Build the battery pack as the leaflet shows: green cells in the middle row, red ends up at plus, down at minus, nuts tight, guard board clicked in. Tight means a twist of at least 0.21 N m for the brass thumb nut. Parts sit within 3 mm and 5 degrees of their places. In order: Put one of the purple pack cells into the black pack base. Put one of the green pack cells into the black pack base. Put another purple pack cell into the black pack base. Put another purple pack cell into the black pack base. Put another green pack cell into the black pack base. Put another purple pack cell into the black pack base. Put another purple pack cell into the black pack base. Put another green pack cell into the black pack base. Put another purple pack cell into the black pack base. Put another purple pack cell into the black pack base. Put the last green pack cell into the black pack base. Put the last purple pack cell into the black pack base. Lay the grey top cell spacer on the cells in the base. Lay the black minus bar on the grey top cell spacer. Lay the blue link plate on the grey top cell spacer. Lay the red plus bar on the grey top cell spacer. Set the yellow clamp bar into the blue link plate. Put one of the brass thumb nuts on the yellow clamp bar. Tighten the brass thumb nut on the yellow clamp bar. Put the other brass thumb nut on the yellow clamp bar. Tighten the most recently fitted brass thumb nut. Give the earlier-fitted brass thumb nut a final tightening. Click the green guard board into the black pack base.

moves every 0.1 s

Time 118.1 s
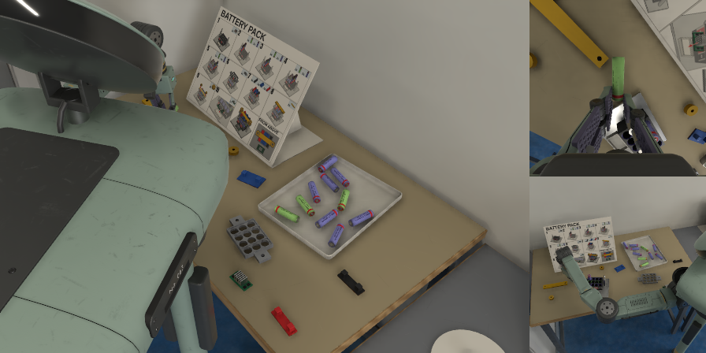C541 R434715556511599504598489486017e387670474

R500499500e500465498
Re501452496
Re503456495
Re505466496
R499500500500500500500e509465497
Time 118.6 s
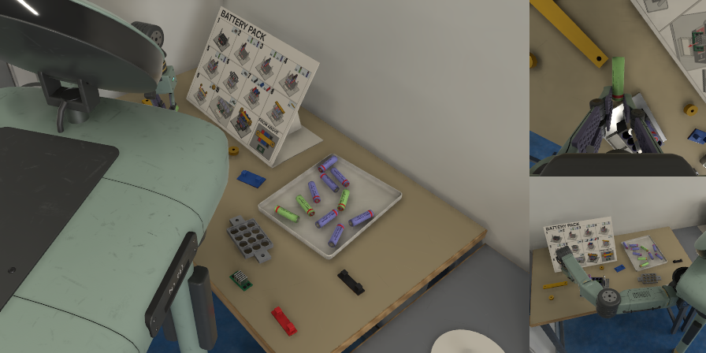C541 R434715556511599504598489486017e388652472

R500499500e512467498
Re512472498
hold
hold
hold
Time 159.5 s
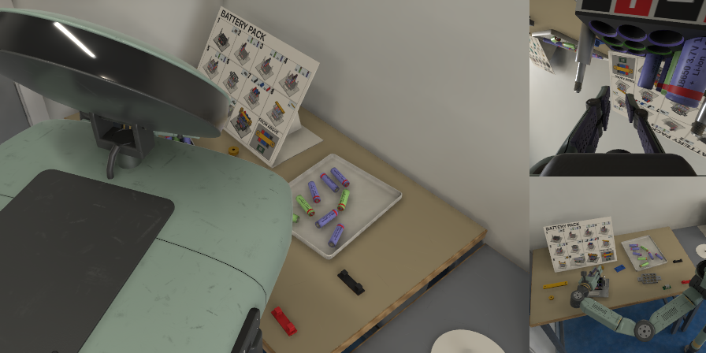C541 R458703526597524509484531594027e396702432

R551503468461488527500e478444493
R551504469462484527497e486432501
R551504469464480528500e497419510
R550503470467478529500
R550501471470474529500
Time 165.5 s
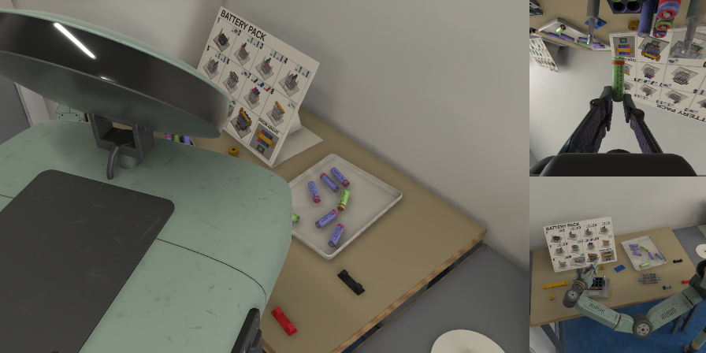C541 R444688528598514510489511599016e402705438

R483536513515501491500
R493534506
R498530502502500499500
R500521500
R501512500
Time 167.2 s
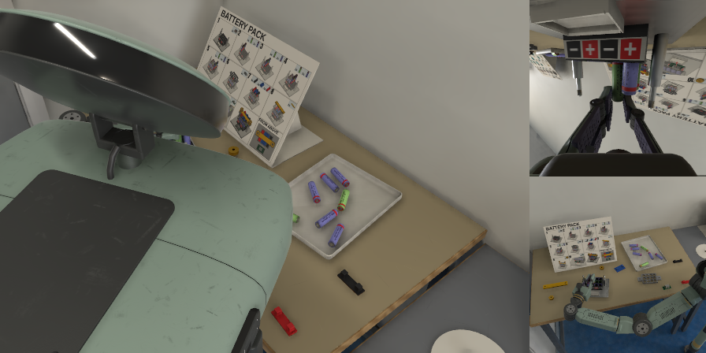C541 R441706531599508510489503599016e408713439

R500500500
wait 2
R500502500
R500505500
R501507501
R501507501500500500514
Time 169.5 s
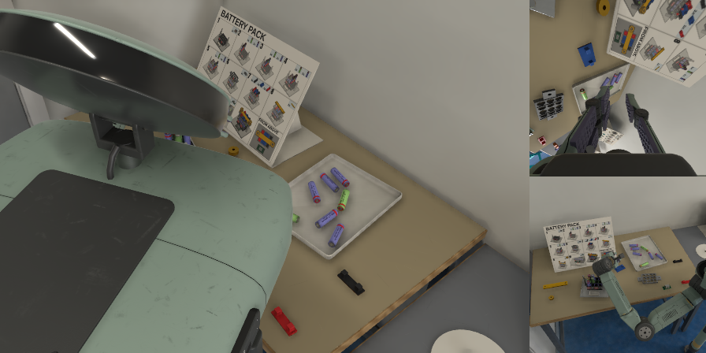C541 R478685504579561511545432559025e402707435

R551507460529529527500
R549512460526531527500
R550522459523534527500
R550530461519535526500e524468533
R552535460516538526500e529454536
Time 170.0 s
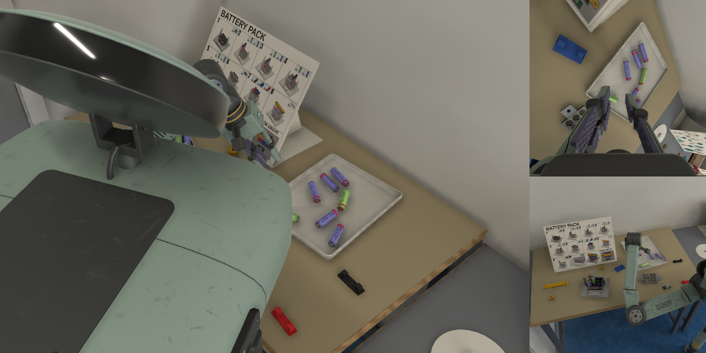C541 R506695483545589509589457487025e409692451

R550534461512537525500
R549534462509537524500e556458540
R545533467506534521500e559459533
R532532477503526516500
R516528488501515509500
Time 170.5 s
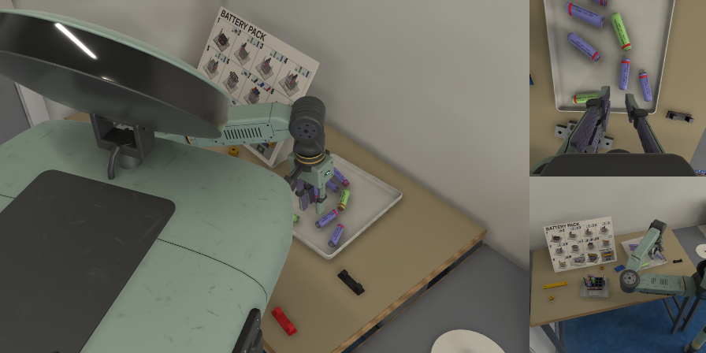C541 R529713465509599506572498430025e435671469

R506520495500506503500
R502511499
R501504500500500500500
hold
hold
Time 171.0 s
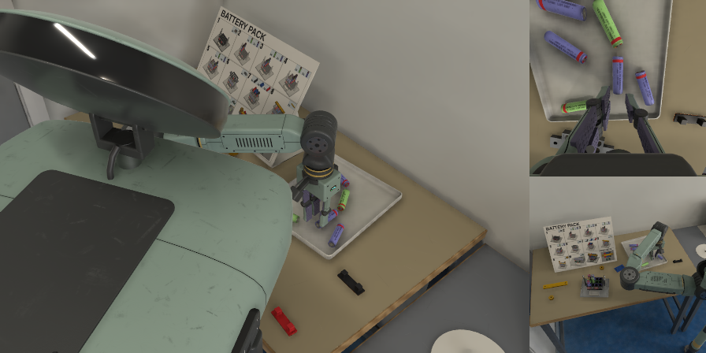C541 R531719464506600506568500426025e439672470

hold
R500503501
R500507501
R500511501
R501513500
R501512500
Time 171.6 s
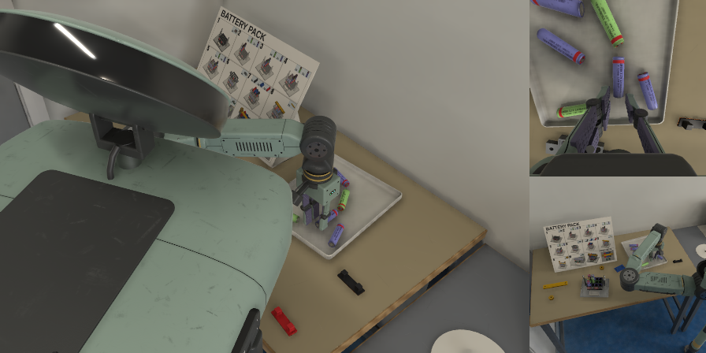C541 R531723464506600506568500426025e438674470

R500509500
hold
R500501500
hold
R500500500500501499475
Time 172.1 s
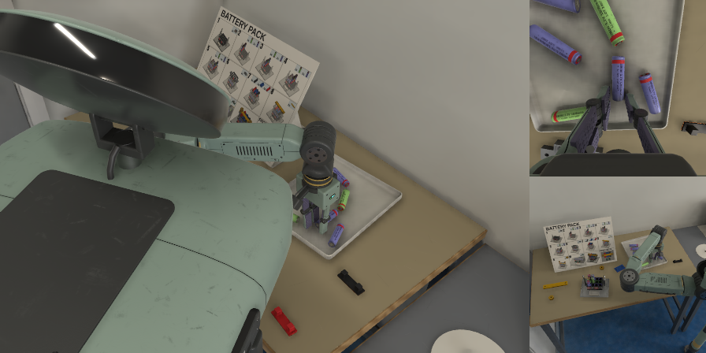C541 R531725464506600506568500426025e438676470

hold
R500500500500500500500
hold
hold
hold
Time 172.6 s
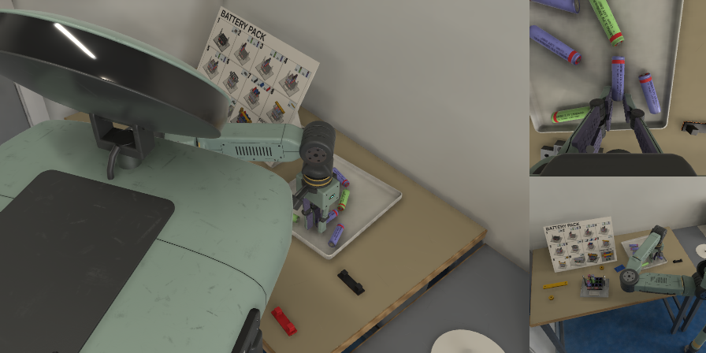C541 R531725464507600506567500426017e438676469

R500497500
R499492500
R499485500
R499479500
R500479500
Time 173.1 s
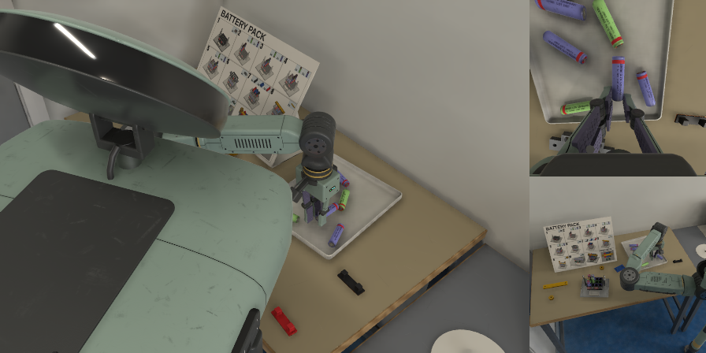C541 R531718464507600506567500426016e438673470

R500481501
R500488501
R500495500
hold
hold
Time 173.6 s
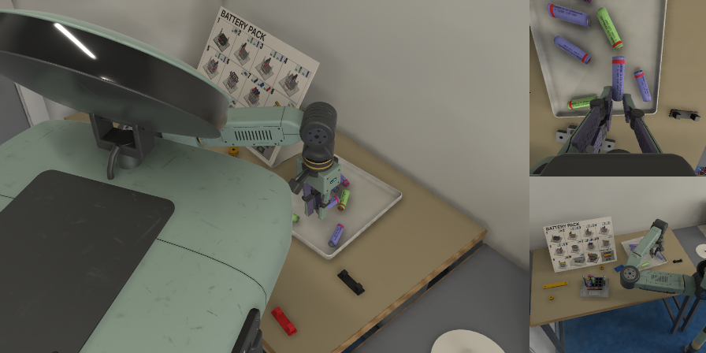C541 R531714464507600506567500426016e438670470

Re499494500
Re497479498
Re495466495
Re495462493
Re497463492
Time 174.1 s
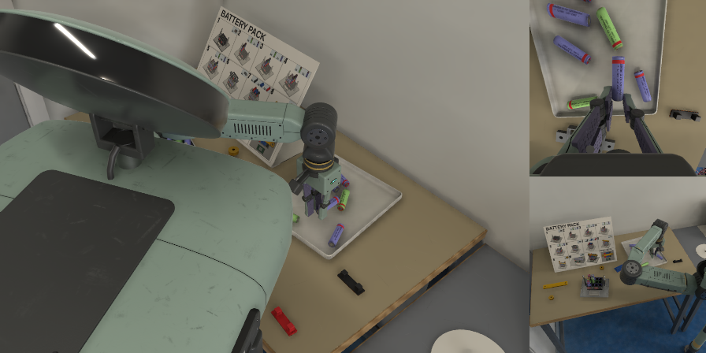C541 R531714464506600506567500426016e437658468

Re499462491
Re500464490
Re501472491
hold
hold
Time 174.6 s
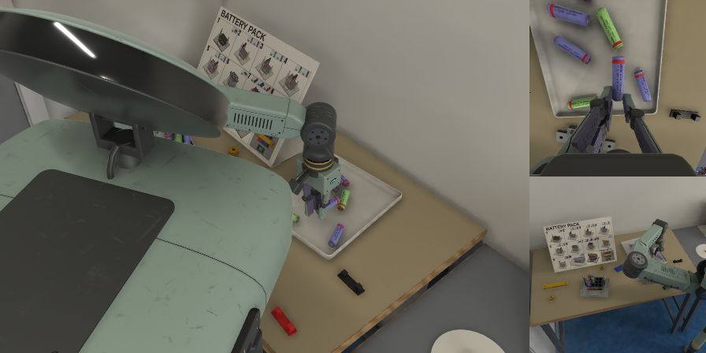C541 R531714464507600506567500426016e437642464

hold
R500495501500499499500
R499488504500497498500e494507500
R493475515500490494500e480512496
R485464528499482489500e465511488
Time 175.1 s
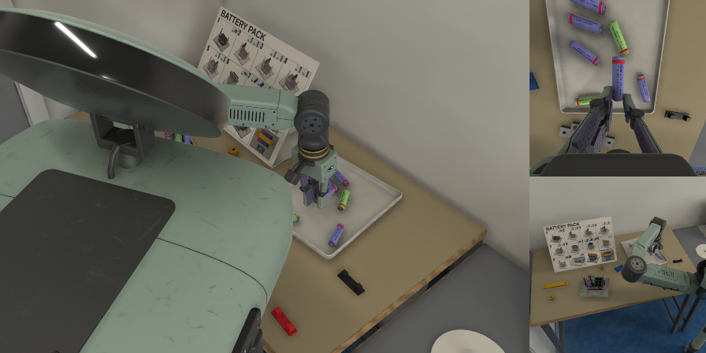C541 R529707469512599507574495433016e433645463

R474461541497473483500e450510477
R466465550494466479500
R462478550491464476500
R460489549489463475500
R457496546486464474500
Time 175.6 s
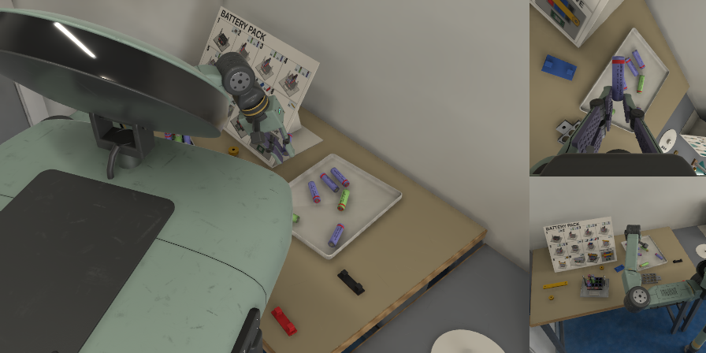C541 R510693494546588511589454492016e405656448

R456499542483466474500
R453500539480468474500
R451500536478470474500
R447499535475472473500
R447498532473475473500
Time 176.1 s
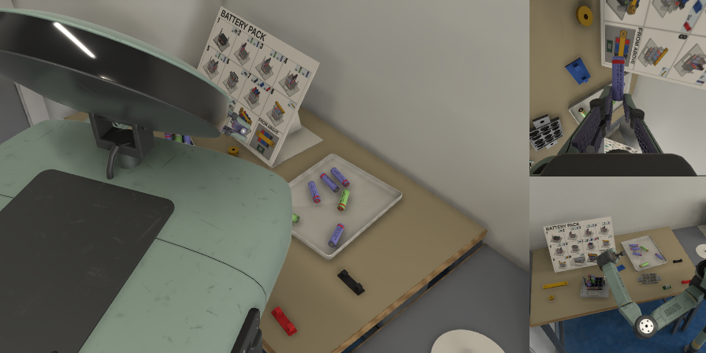C541 R483693513577561515543431558016e391680432

R444498531470478473500e495529484
R444499528469481473500
R441500524467483473500
R440500520466486473500
R440499515467489474500
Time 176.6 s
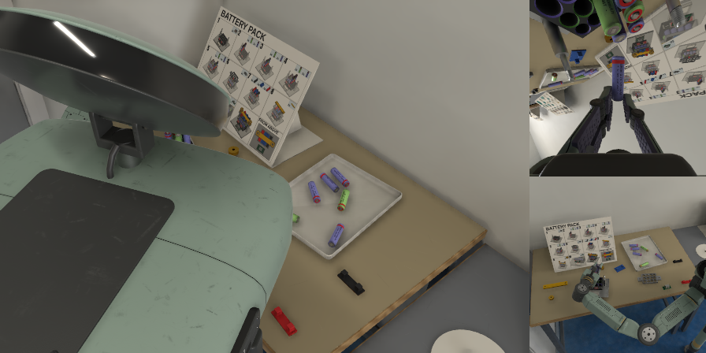C541 R451692526595526517491471595016e391694427

R444499510470493476500
R460498505479496483500
R478499503487499491500
R491505501494500496500
R499513500
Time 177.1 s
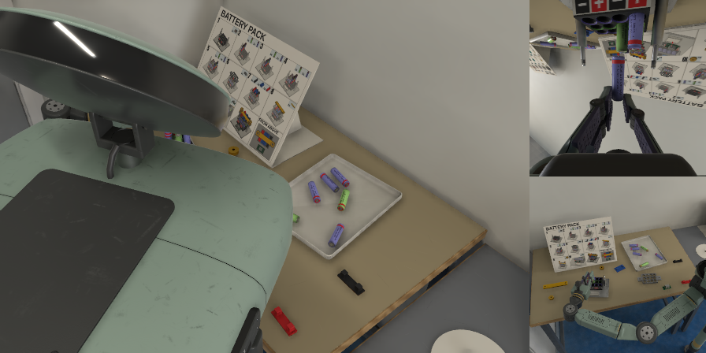C541 R436694528598508517483502598016e393696429

R502520500e501506499
R502523500
R501519500
R501511500
R500504500500500501500
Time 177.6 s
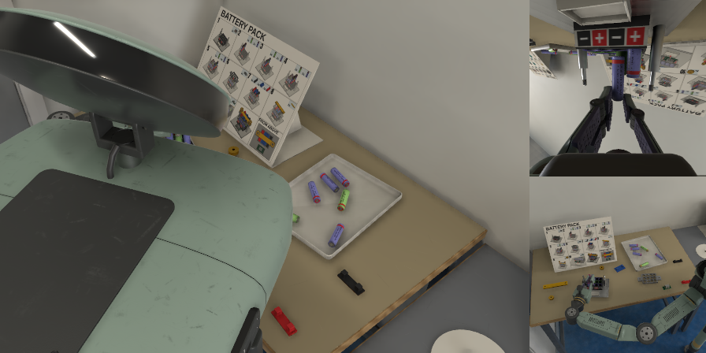C541 R436703528598508517483502598016e394700429

hold
R500500500
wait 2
R500502500
R500504500
R500505500
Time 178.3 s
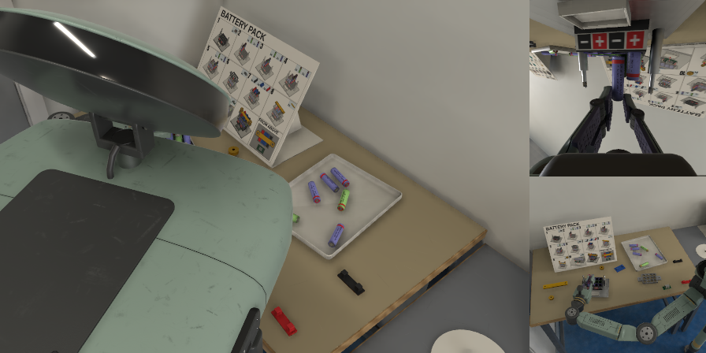C541 R436703528598509517483502598016e394700429

R501506500
R500506500
R500505500
hold
R500501500
